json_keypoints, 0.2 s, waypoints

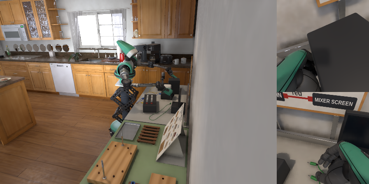R 591 -390 118, 11 52 -85, 98 -21 0, 17, tips 15 31 124, 21 63 126, 4 63 125, -12 63 122, -28 65 109. L 649 29 96, -12 -31 -94, -99 -5 14, 27, tips 13 -17 124, 15 -76 126, 6 -43 74, -10 -40 66, -22 -40 59. Base. Camera 554 -2179 899, -16 91 -38, 99 16 -3
{"right": {"points": [577.8, -452.9, 219.5, 572.9, -386.5, 118.0, 608.8, -394.0, 118.0], "thumb": [14.8, 31.1, 124.5], "index": [21.2, 62.5, 125.7], "middle": [4.3, 63.0, 125.1], "ring": [-12.2, 62.9, 121.9], "little": [-27.8, 65.3, 109.0]}, "left": {"points": [662.8, 66.0, 209.7, 625.4, 27.7, 99.7, 672.3, 29.9, 93.2], "thumb": [13.3, -17.2, 123.9], "index": [15.0, -76.0, 125.7], "middle": [6.4, -43.4, 74.2], "ring": [-9.9, -40.4, 66.2], "little": [-21.8, -39.6, 59.0]}, "base": [0.0, 0.0, 0.000]}

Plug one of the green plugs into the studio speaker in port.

{"right": {"points": [578.0, -454.5, 218.5, 572.9, -387.8, 117.1, 609.2, -395.5, 117.0], "thumb": [14.7, 31.1, 124.5], "middle": [3.8, 63.0, 125.3], "ring": [-12.2, 63.0, 121.9], "little": [-27.8, 65.7, 109.0]}, "left": {"points": [661.3, 62.7, 205.1, 624.2, 23.8, 95.3, 670.7, 26.0, 88.8], "thumb": [23.4, -17.4, 124.9], "index": [16.0, -76.9, 125.9], "middle": [6.1, -43.5, 73.5], "ring": [-9.9, -40.4, 65.6], "little": [-21.5, -39.6, 58.3]}}
